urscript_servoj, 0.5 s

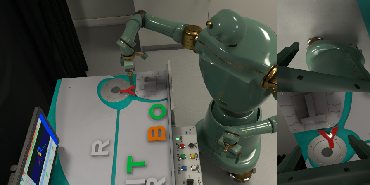R joints 116 83 -84 121 145 -129 127, 424 -396 924, 0 0 -100, 67 74 0, 110. L joints -4 14 -30 118 39 -115 71, 282 146 537, 0 0 -100, 0 -100 0, 110. Torso joints 175. Camera 1076 525 2056, -39 -53 -75, -71 69 -12
servoj([2.0237, 1.4533, -1.4636, 2.1108, 2.5255, -2.2439, 2.2123]) # right
rq_move(0) # right
servoj([-0.0657, 0.2405, -0.5221, 2.0622, 0.6869, -2.0074, 1.2371]) # left
rq_move(0) # left
set_torso([0.175])

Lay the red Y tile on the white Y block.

servoj([2.0275, 1.4516, -1.4638, 2.1121, 2.5425, -2.2559, 2.2248]) # right
